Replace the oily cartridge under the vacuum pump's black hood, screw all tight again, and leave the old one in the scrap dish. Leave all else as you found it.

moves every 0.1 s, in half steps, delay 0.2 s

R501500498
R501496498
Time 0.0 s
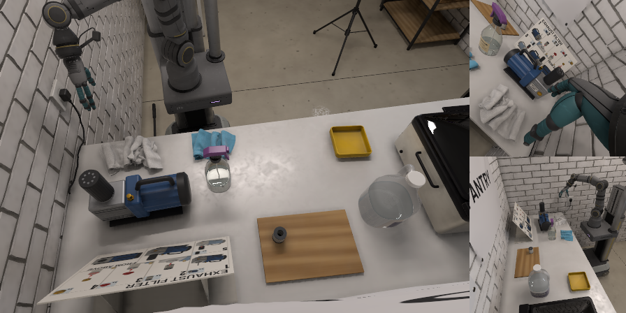C559 R390654396498600501519501402081t513490603i518589604m503589605e439615476

R501486498e500486500
R499470497e500470500
R498456499e500456500
R498444499e498452499
R500440500e500452500
R501446498e500452500
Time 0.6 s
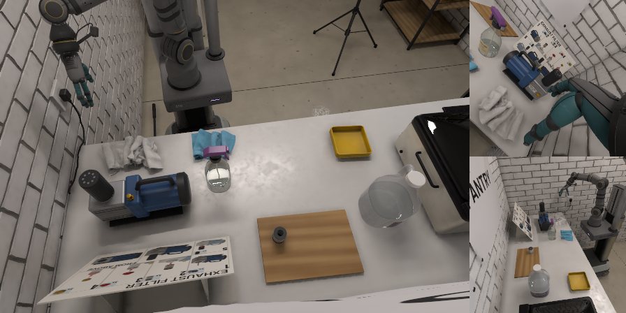C559 R390649396498600501519501402081t513490603i518589604m503589605e439610476

R501452498e500452500
R499454497e500452500
R499452497e500452500
R498452499e500452500
R500450500e500452500
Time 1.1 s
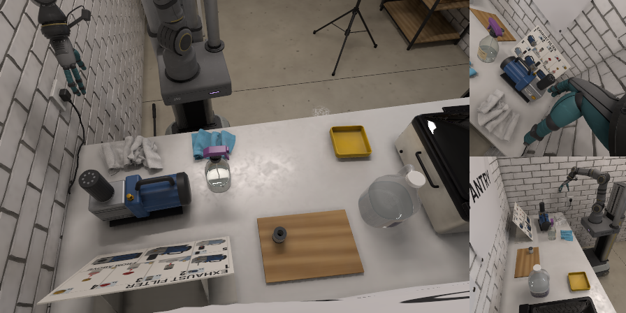C559 R390637396499600501519501402081t513490603i518589604m503589605e439599476

R500452500e500452500
R501452498e500452500
R499454497e500452500
R499456497e500452500
R499466497e500452500
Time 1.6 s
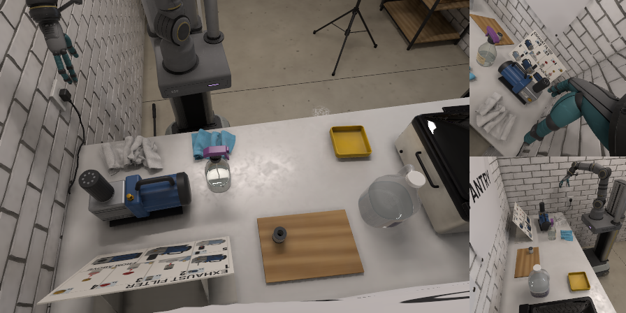C559 R390626396499600501519501402081t513490603i518589604m503589605e439588476

R501480498e502468501
hold
hold
hold
hold
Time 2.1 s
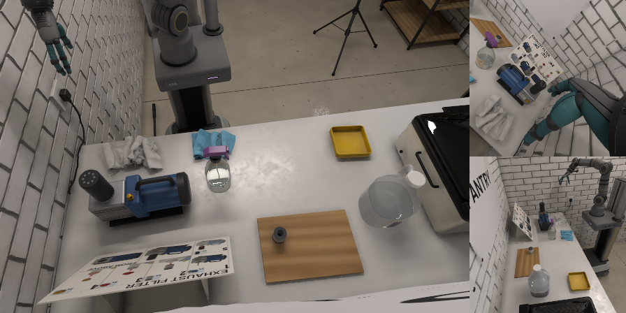C559 R390620396499600501519501402081t513490603i518589604m503589605e439580476

hold
B506498498
B519494493
B534490488
B545486484
B550485483
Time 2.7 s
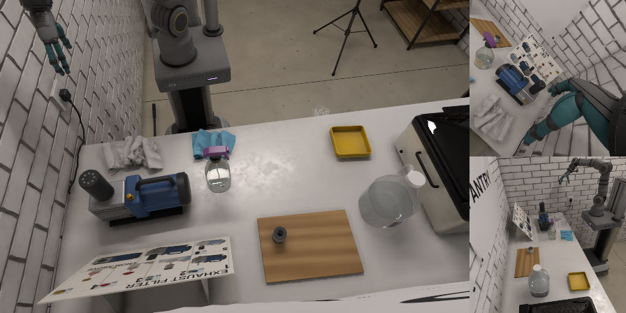C559 R389619394498600500519500402081t513490603i518589604m503589605e439580472

B548485483
B539488486
B524493491
hold
hold
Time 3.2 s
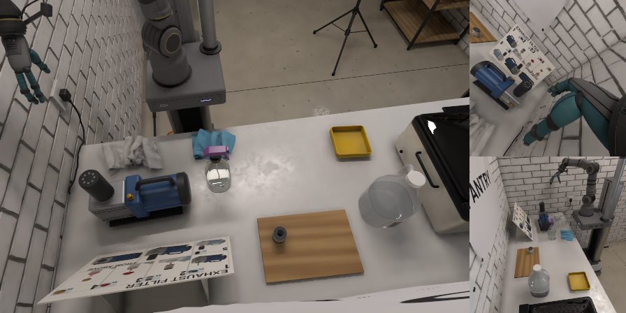C559 R381620371499600501513501401081t513490603i518589604m503589605e435580448

hold
hold
hold
hold
hold
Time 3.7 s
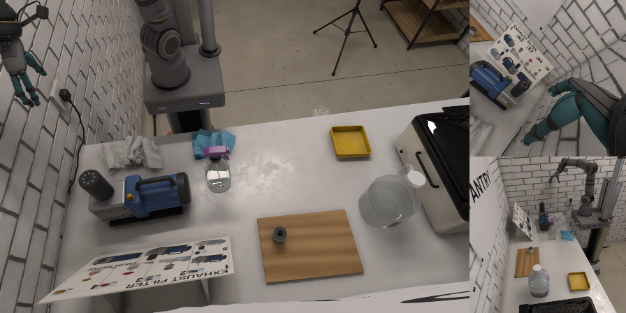C559 R380619370499600501512501401081t513490603i518589604m503589605e435580446

R509510477500528500500
R520524454500556500500
R530536436500582500500
R536544431502592501500
R537548429500598500500
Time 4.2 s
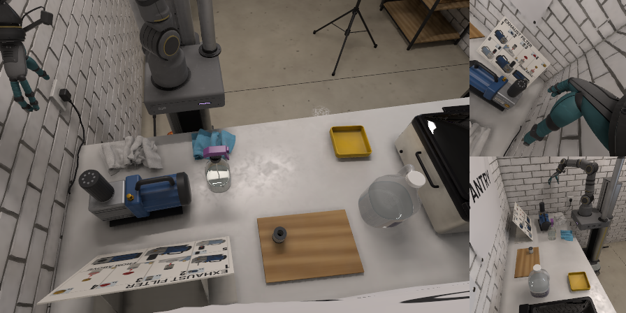C559 R381621367499600501497501400081t513490603i518589604m503589605e437580447

R535550428499598502500
R533550431498598503500
R532554433498600503500
R530562432498610503500
R528570431498618503500
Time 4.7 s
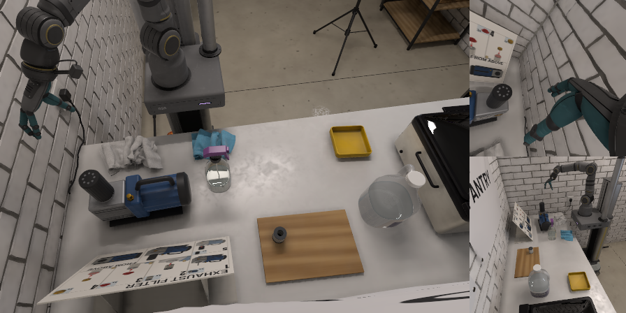C559 R388632353501600503430503428081t513490603i518589604m503589605e438580444

R527582430498628503500
R525592436500628504500
R522586450501612503500
R517568466501586503500
R509540484499550502500
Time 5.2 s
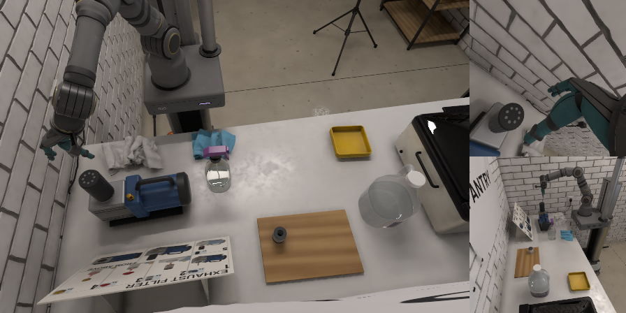C559 R395649339502600501401502513081t513490603i518589604m503589605e427590415

hold
hold
R500498500500500500500
hold
hold
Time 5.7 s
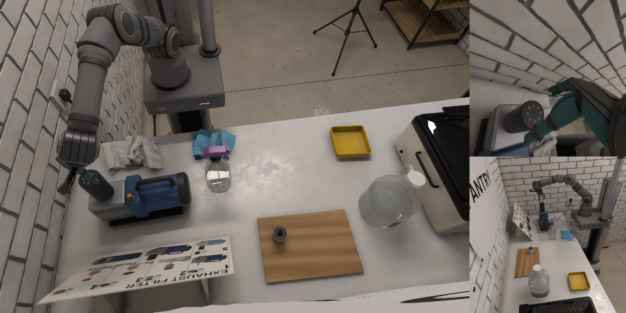C559 R398658335501600501414501551081t513490603i518589604m503589605e427601401

hold
R499516502t500502501i500498501m500497500
R499532502t500505501i500495501m500495500
R499546502m500495500
R497550501t500506500i500495500m500495500e490510494
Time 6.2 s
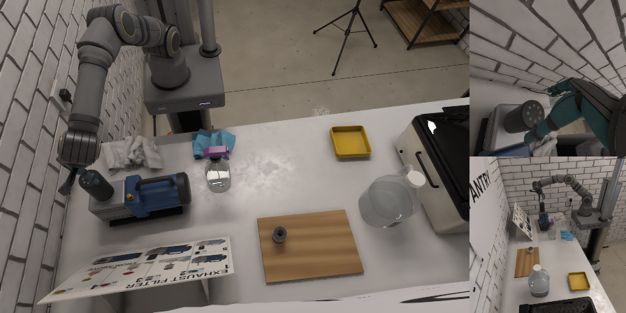C559 R398660336501600501414501551081t513491604i518588605m503588605e427602401

R498548499t500504501i500498500m500499500
R498542499t500512501i500493501m500496500
R498526499t500504500i500496500m500495500
Ri500496500
R499502502500498500500t500501499i500498499m500495500
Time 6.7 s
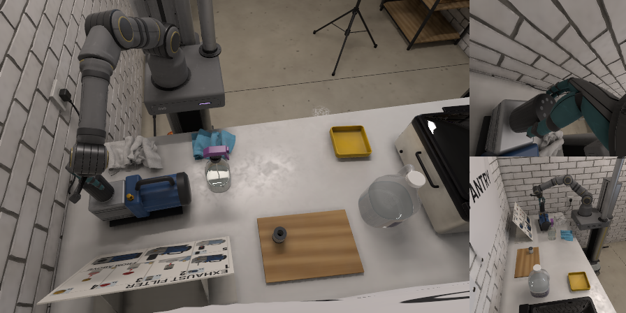C559 R398670335501600501414501551067t513501605i518580606m504582605e425604399

Rt500503500i500496500m500495500
R499500502t500505500i500496500m500495500
Rt499500500i500495500m500495500
Ri500495500m500495500
Ri500495500m500495500
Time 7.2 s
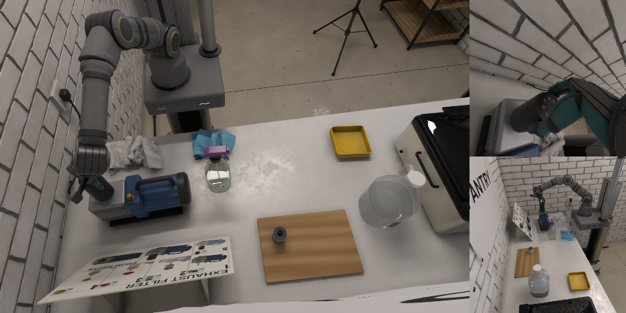C559 R398671336501600501413501550058t513503605i518574605m504574605e425604399

Ri500495500m500495500
Ri500495500m500495500
Rt500501500i500501500m500495500
R500500500500494500500t500510501i500495500m500498500
R501500498500472500500t501522499i500488499m500495499
R501498498500446500500t502533495i500480496m500491497
R500500500500428500500m500490497
